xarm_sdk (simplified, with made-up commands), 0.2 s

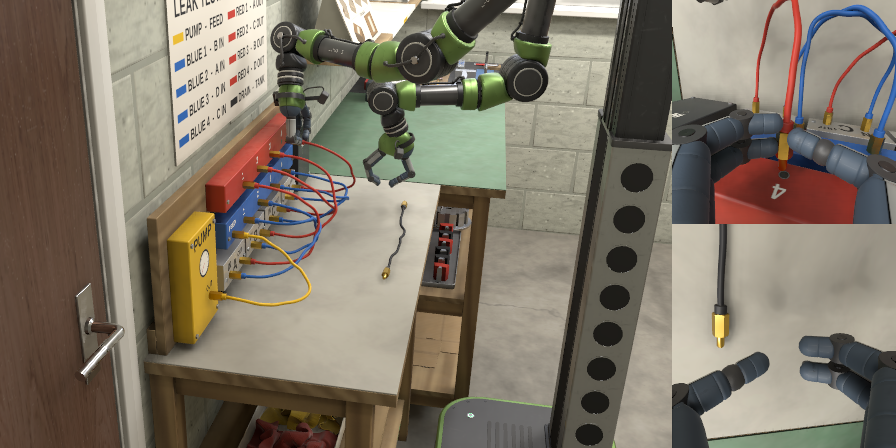R 434 -157 916, 24 4 -97, 93 29 24, 23, tips 0 -20 129, 12 20 131, -12 20 130. L 617 -3 1063, -11 -26 -96, 1 97 -26, 5, tips 0 11 128, 12 -9 130, -12 -11 131. Base. Camera 212 1700 1614, 17 -90 -40, -98 -19 2
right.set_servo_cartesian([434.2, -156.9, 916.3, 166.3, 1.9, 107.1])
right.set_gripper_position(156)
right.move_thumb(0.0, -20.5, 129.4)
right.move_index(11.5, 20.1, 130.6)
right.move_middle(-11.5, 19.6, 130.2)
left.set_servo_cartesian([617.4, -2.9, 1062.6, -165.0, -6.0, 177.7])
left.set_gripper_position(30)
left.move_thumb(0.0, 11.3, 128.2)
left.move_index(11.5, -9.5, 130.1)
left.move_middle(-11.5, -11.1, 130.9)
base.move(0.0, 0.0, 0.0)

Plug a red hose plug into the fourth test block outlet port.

right.set_servo_cartesian([395.5, -145.0, 910.6, 167.4, -0.4, 94.1])
right.set_gripper_position(158)
right.move_thumb(0.0, -20.2, 129.0)
right.move_index(11.5, 20.2, 131.3)
right.move_middle(-11.5, 19.5, 130.2)
left.set_servo_cartesian([617.4, -2.8, 1062.8, -164.9, -6.0, 177.7])
left.set_gripper_position(0)
left.move_thumb(0.0, 1.5, 122.4)
left.move_index(11.5, -2.5, 127.1)
left.move_middle(-11.5, 2.9, 119.9)
base.move(0.0, 0.1, 0.0)
